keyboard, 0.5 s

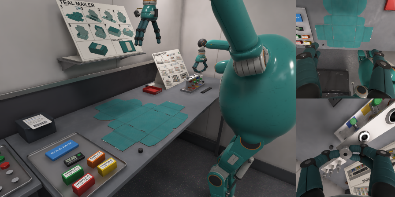R 433 355 1440, 3 100 2, -96 3 -27, 19, tips 0 -20 129, 12 16 130, -12 16 130. L 5 63 841, -1 100 0, 63 1 78, 126, tips 0 75 145, 12 -74 147, -12 -74 147. Base. Camera 461, 0 38 92, 100 0 0

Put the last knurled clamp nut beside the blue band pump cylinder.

R> f1 w1 e1 x14 thumb 0 -13 8 index 0 9 5 middle 0 10 5
